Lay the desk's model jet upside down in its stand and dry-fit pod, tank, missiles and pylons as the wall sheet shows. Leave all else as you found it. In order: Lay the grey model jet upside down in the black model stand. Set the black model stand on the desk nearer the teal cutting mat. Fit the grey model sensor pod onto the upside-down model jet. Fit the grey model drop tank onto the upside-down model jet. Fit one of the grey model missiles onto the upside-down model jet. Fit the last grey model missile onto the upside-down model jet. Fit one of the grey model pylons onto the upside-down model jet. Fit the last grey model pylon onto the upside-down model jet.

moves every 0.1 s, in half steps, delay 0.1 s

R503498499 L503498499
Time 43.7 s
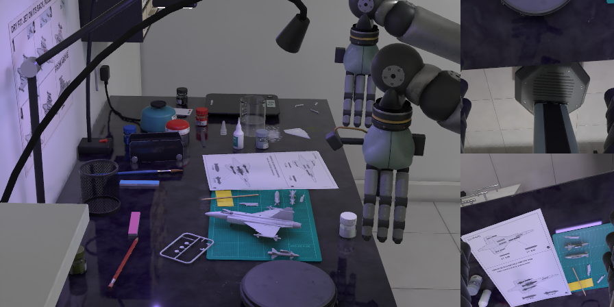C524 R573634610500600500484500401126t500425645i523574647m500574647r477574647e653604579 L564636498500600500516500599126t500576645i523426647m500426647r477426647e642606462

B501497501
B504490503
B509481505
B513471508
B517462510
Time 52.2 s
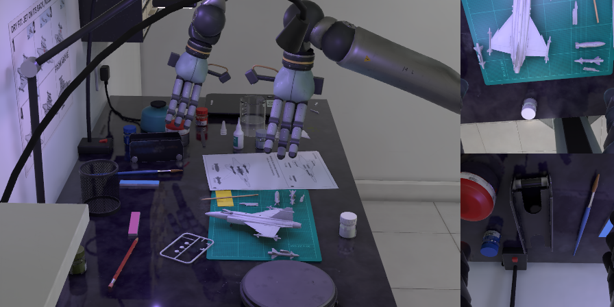C524 R470651650467594495514500401126t500425645i523574647m500574647r477574647e560554677 L526634571484599494532511594126t500576645i523398629m500426647r477398629e613604538

L404482587475598536500
L409486602470610538500
L423494611466620537500
L444508605462626531500e419456478
L468526593456628523500e417448477
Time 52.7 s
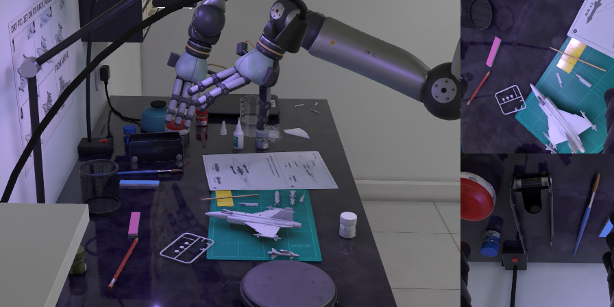C524 R470652650467594495514500401126t500425645i523574647m500574647r477574647e560555677 L501632597450586502585549518126t500576645i523398629m500426647r477398629e592594533

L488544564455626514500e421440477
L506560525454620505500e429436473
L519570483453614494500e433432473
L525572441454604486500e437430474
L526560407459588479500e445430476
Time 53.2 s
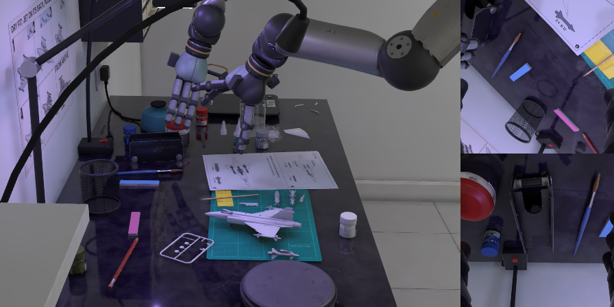C524 R470652650467594495514500401126t500425645i523574647m500574647r477574647e560554677 L500647606458589519540537416126t500576645i523398629m500426647r477398629e573577526

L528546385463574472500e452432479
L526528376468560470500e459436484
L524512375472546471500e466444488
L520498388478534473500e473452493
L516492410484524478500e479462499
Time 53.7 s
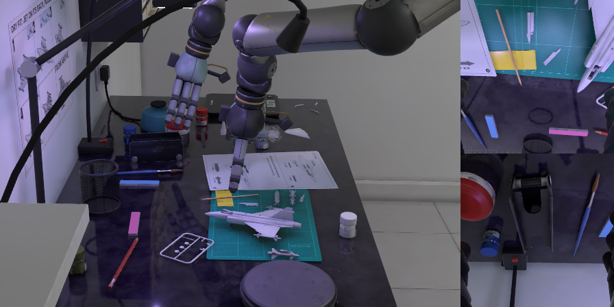C524 R470652650467594495514500401126t500425645i523574647m500574647r477574647e560555677 L507657575489599506488505401126t500576645i523398629m500426647r477398629e563562519

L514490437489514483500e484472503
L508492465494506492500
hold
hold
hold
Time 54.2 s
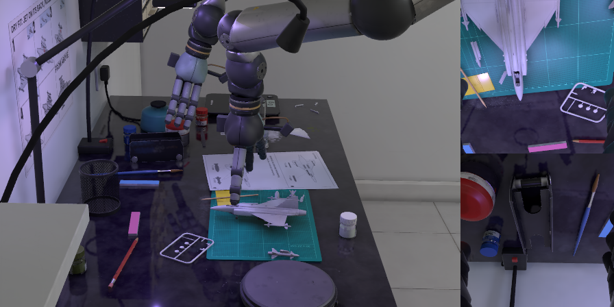C524 R470651650467594495514500401126t500425645i523574647m500574647r477574647e560555678 L509655563499600500479500402126t500576645i523398629m500426647r477398629e562558518

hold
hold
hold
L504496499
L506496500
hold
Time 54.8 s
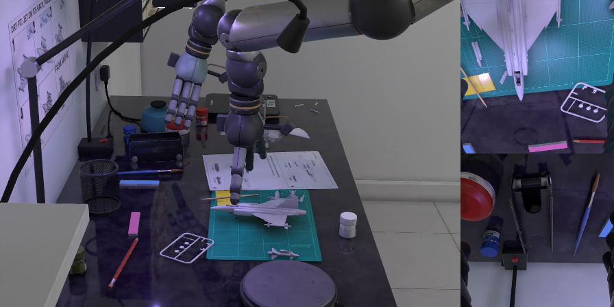C524 R470651650467594495514500401126t500425645i523574647m500574647r477574647e560555677 L510655563499600500479500402126t500576645i523398629m500426647r477398629e562558517

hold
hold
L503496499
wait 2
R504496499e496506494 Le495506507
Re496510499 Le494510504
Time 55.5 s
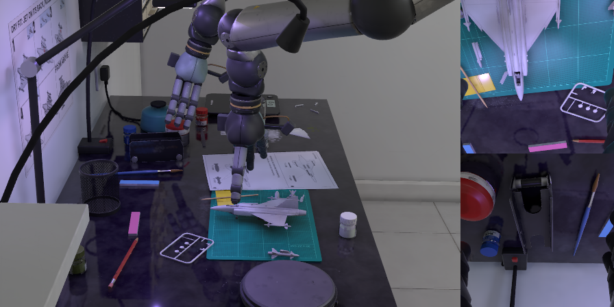C524 R470651650467594495514500401126t500425645i523574647m500574647r477574647e560555678 L510655563499600500479500402126t500576645i523398629m500426647r477398629e562559517

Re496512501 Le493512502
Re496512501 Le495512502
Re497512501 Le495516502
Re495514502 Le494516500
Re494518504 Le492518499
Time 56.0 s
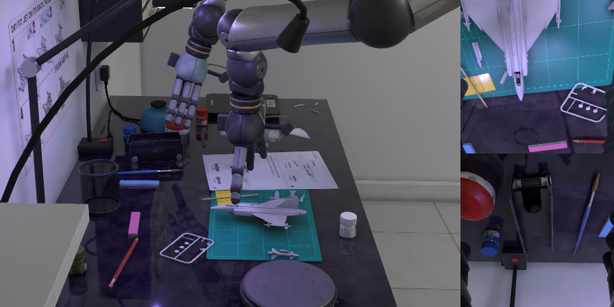C524 R470651650466594495514500401126t500425645i523574647m500574647r477574647e560559682 L510655563499600500479500402126t500576645i523398629m500426647r477398629e561563515

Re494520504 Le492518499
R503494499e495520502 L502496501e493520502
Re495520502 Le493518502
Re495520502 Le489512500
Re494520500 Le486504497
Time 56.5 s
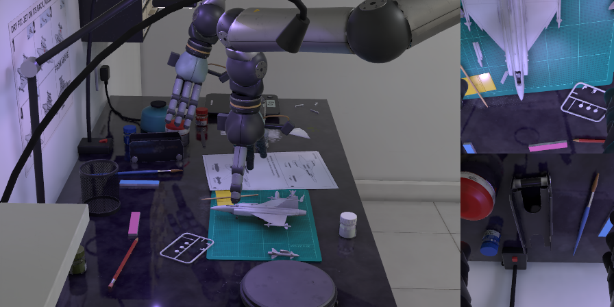C524 R470651650466594495514500401126t500425645i523574647m500574647r477574647e560564685 L510655563499600500479500402126t500576645i523398629m500426647r477398629e560567513

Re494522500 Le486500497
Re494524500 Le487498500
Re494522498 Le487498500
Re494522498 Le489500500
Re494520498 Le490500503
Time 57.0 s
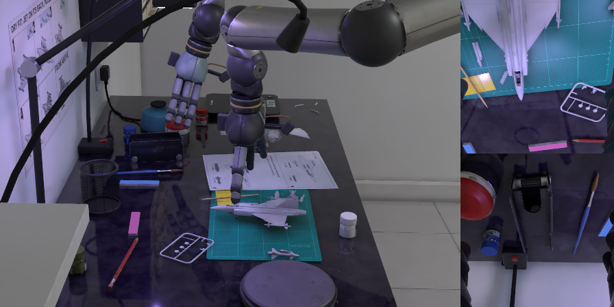C524 R470651650466594495514500401126t500425645i523574647m500574647r477574647e560570688 L510655563499600500479500402126t500576645i523398629m500426647r477398629e557567510

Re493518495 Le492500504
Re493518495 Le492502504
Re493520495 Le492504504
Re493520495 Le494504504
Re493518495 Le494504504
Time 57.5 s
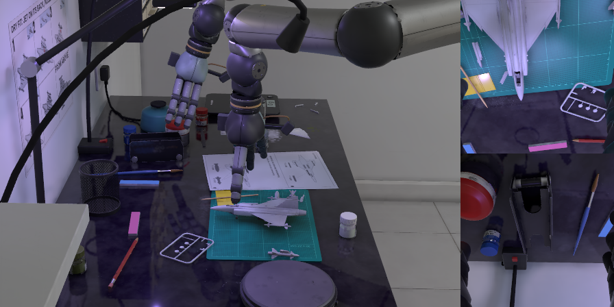C524 R470651650466594495514500401126t500425645i523574647m500574647r477574647e559575689 L510655563499600500479500402126t500576645i523398629m500426647r477398629e556568509

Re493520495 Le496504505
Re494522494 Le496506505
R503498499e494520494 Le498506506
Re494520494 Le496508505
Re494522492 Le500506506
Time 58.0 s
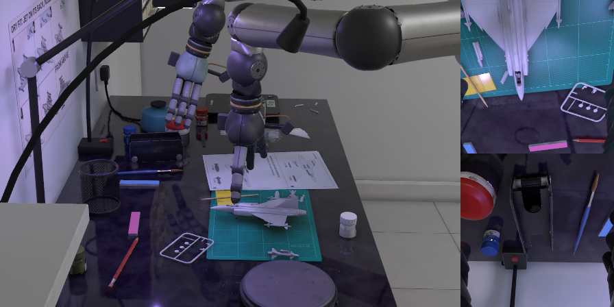C524 R470651650466594495514500401126t500425645i523574647m500574647r477574647e558581690 L510655563499600500479500402126t500576645i523398629m500426647r477398629e556569509

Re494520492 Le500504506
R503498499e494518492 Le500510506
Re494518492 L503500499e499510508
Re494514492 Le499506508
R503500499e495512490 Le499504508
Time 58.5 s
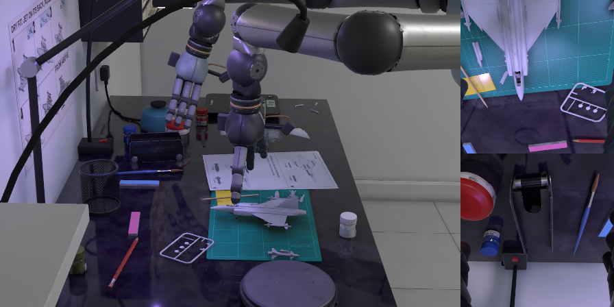C524 R470651650466594495514500401126t500425645i523574647m500574647r477574647e558586690 L510655563499600500479500402126t500576645i523398629m500426647r477398629e556570508

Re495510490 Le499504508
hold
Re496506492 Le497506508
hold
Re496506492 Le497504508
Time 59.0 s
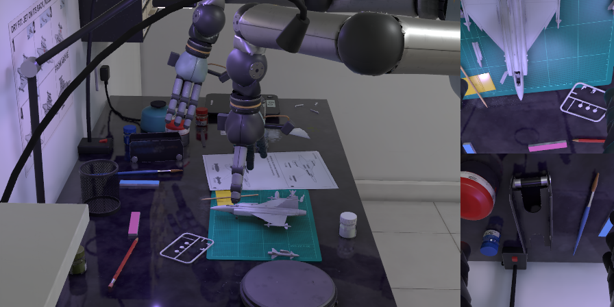C524 R470651650467594495514500401126t500425645i523574647m500574647r477574647e557588690 L510655563499600500479500402126t500576645i523398629m500426647r477398629e557571509

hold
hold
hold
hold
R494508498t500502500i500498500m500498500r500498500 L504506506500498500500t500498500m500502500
